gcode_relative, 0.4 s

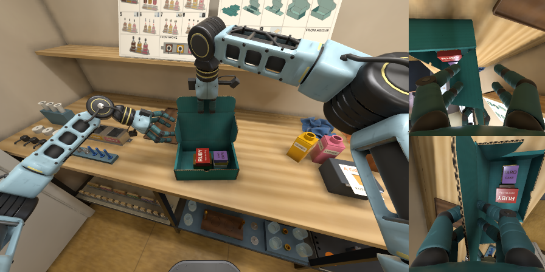R 553 -7 233, 26 0 -97, -97 1 -26, 0, tips 18 -7 130, 19 5 131, -19 6 130, -19 -6 130. L 542 135 150, 23 -79 -57, 97 17 16, 57, tips 19 37 131, 19 -37 131, -19 -34 131, -19 37 131. Base. Head 0 43. Camera 137 1 495, 73 0 -68, 0 -100 0

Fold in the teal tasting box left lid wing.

T1 G91 G1 X0.3 Y-0.6 Z-0.2 A0.0 B0.0 C0.0 S0.2
T2 G91 G1 X7.9 Y-28.0 Z2.7 A0.0 B0.0 C0.0 S57.7
T2 M100 (middle) 0.0 -1.6 -0.2
